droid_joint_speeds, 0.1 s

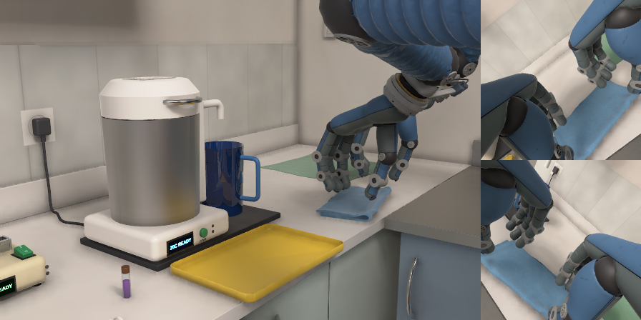R joints 136 17 -25 103 94 -37 -135, 682 -501 71, 10 2 -100, 92 38 10, 46, tips 27 39 198, 37 111 200, 7 111 200, -22 111 194. L joints 95 -19 76 71 -124 -76 92, 656 -328 72, 10 2 -99, -99 10 -10, 46, tips 27 -39 198, 37 -111 200, 7 -111 200, -22 -112 194. Torso joints 306. Camera 145 712 371, 61 -76 -21, -78 -63 -1

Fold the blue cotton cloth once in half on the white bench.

[-0.18, -0.18, -0.04, -0.33, -0.44, -0.06, 0.70, 0.70, 0.000, 0.000, 0.000, 0.000, 0.000, 0.000, 0.000, 0.000, 0.000, 0.000, 0.000, 0.000, -0.06, 0.01, 0.08, -0.31, 0.24, 0.12, -0.32, 0.70, 0.000, 0.000, 0.000, 0.000, 0.000, 0.000, 0.000, 0.000, 0.000, 0.000, 0.000, 0.000, 0.000]
